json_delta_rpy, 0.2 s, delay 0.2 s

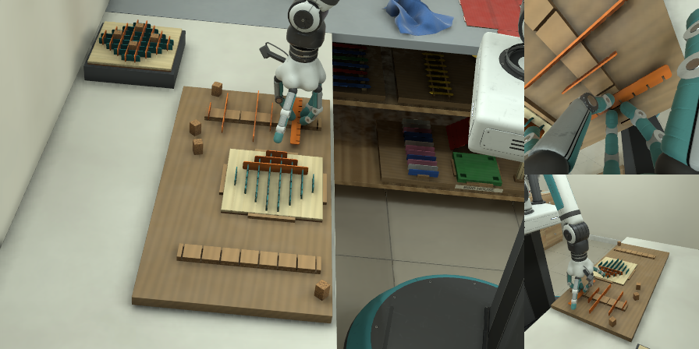R 513 -29 49, 0 0 -100, -98 -20 0, 16, tips 0 -7 147, 112 -36 129, 12 17 147, -12 17 146, -112 -37 129. Camera 292 1443 1068, 15 -77 -63, -97 -25 7

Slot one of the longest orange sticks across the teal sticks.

{"arm": {"grip": 0.00, "index": {"index_x": -3.7, "index_y": 0.9, "index_z": 3.1}, "little": {"little_x": 3.9, "little_y": 1.1, "little_z": 2.9}}}
